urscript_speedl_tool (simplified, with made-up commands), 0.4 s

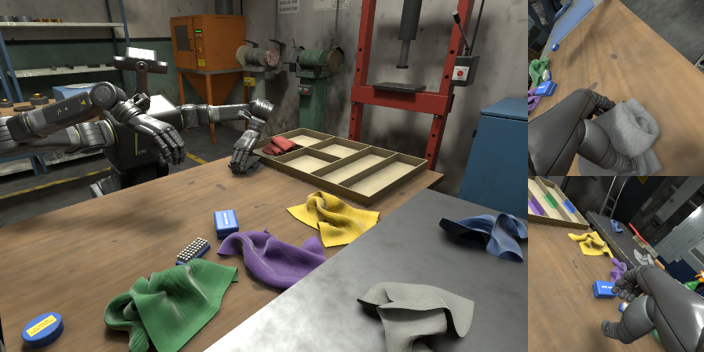R -257 306 779, 25 97 -8, 91 -26 -32, 45, tips 15 17 124, 21 77 125, 4 77 125, -13 78 122, -28 79 110. L -86 456 1088, 2 100 2, 66 -2 75, 86, tips 15 4 125, 21 -95 127, 4 -98 125, -13 -96 121, -28 -97 106. Base. Camera 1272, -1 42 91, 100 2 0

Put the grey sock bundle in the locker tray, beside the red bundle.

right: speedl(in_tool([0.000, 0.000, 0.000, 0.00, 0.00, 0.00]), a=5)
right: rq_move(135)
right: set_thumb([0.000, 0.000, 0.000])
right: set_index([0.000, 0.000, 0.000])
right: set_middle([0.000, 0.000, 0.000])
right: set_ring([0.000, 0.000, 0.000])
right: set_little([0.000, 0.000, 0.000])
left: speedl(in_tool([0.000, 0.000, 0.001, 0.01, 0.00, 0.00]), a=5)
left: rq_move(101)
left: set_thumb([0.000, -0.036, -0.002])
left: set_index([0.000, 0.026, -0.002])
left: set_middle([0.000, 0.035, -0.001])
left: set_ring([0.000, 0.020, 0.000])
left: set_little([0.000, 0.033, 0.008])
set_base([0.000, 0.000, 0.000])
